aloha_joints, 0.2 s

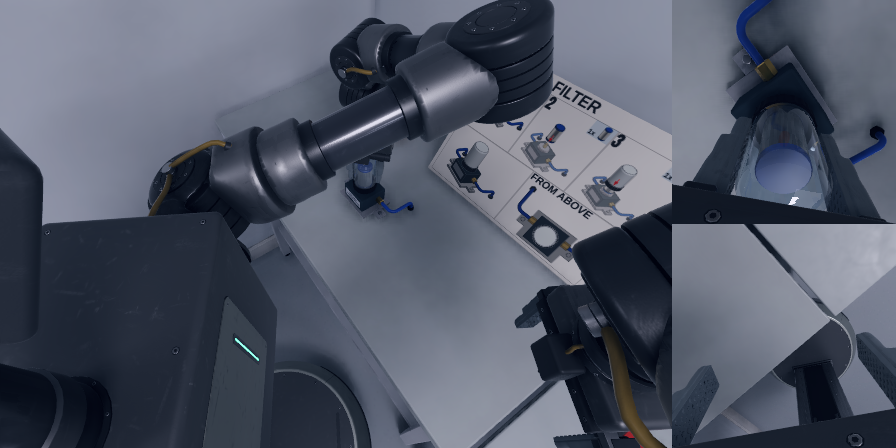R joints 129 -6 -104 90 -72 39 -173, 454 43 1110, 0 0 -100, 0 -100 0, 110. L joints 109 5 100 133 69 6 25, 299 506 936, 0 0 -100, 95 -31 1, 51. Torso joints 701. Base. Camera 248 -18 1524, -3 56 -83, 100 -4 -6
[1.901, 0.093, 1.747, 2.317, 1.203, 0.105, 0.432, 0.46, 2.253, -0.104, -1.812, 1.565, -1.250, 0.679, -3.015, 1.00, 0.701, 0.000, 0.000, 0.000]

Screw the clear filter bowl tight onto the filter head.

[1.896, 0.092, 1.743, 2.314, 1.209, 0.108, 0.077, 0.41, 2.252, -0.104, -1.812, 1.565, -1.250, 0.679, -3.016, 1.00, 0.701, 0.000, 0.000, 0.000]
